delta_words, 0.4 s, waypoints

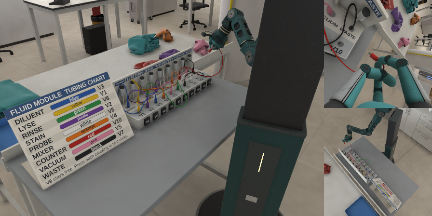R 287 538 1482, -17 74 66, 57 -47 68, 14, tips 0 29 106, 7 4 148, -7 4 149. Base. Camera 1625, 0 54 84, 100 0 0

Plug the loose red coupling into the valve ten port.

R left 11 up 1 near 16 tipaway 9 ccw 14 tipright 5 open 4i484491488m516491488 B500500500
